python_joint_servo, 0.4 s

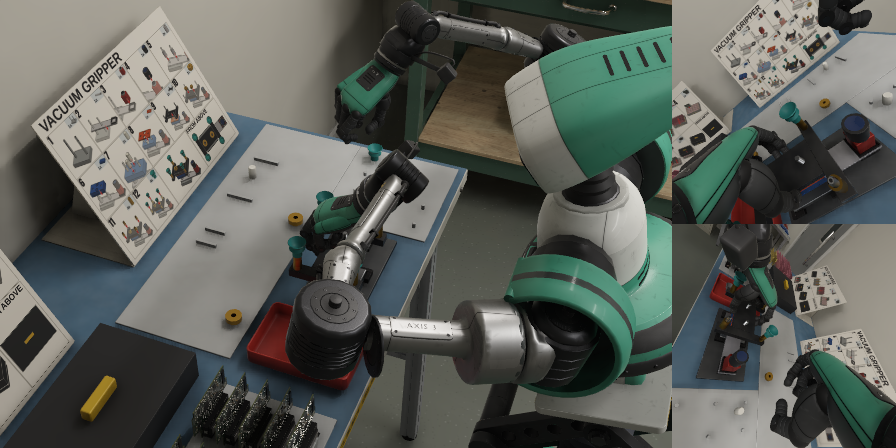R joints 87 67 -52 119 95 -77 -13, 478 -186 174, 14 -9 -99, 49 87 -1, 9, tips 17 30 107, 17 65 108, 6 43 74, -10 40 66, -21 39 60. L joints 113 33 -93 126 64 -90 94, 439 14 92, -1 0 -100, -100 -1 1, 50, tips 15 -14 124, 24 -80 126, 6 -80 125, -10 -40 63, -21 -39 56. Torso joints 189. Base. Camera 28 1088 1169, 27 -70 -66, -93 -37 0
right.servo_j([1.511, 1.169, -0.905, 2.069, 1.656, -1.337, -0.224])
right.gripper.move(0.009)
right.move_thumb(0.017, 0.030, 0.107)
right.move_index(0.017, 0.065, 0.108)
right.move_middle(0.006, 0.043, 0.074)
right.move_ring(-0.010, 0.040, 0.066)
right.move_little(-0.021, 0.039, 0.060)
left.servo_j([1.973, 0.579, -1.621, 2.203, 1.111, -1.564, 1.648])
left.gripper.move(0.050)
left.move_thumb(0.015, -0.014, 0.124)
left.move_index(0.024, -0.080, 0.126)
left.move_middle(0.006, -0.080, 0.125)
left.move_ring(-0.010, -0.040, 0.063)
left.move_little(-0.021, -0.039, 0.056)
torso.move(0.189)
base.move(0.000, 0.000, 0.000)

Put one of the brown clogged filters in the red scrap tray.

right.servo_j([1.511, 1.170, -0.905, 2.070, 1.656, -1.336, -0.223])
right.move_thumb(0.017, 0.030, 0.106)
right.move_middle(0.006, 0.044, 0.073)
right.move_little(-0.021, 0.039, 0.059)
left.servo_j([1.989, 0.580, -1.593, 2.196, 1.144, -1.580, 1.631])
left.gripper.move(0.036)
left.move_thumb(0.017, -0.043, 0.118)
left.move_index(0.023, -0.064, 0.123)
left.move_middle(0.006, -0.062, 0.121)
left.move_ring(-0.010, -0.040, 0.059)
left.move_little(-0.021, -0.040, 0.053)
